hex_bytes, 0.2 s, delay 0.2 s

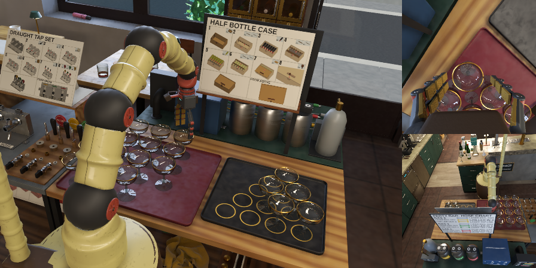R -14 797 1266, 1 100 0, 39 -1 -92, 110. Camera 944, 4 54 84, 100 -7 0

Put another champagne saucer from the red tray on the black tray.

8038038008008008002B3
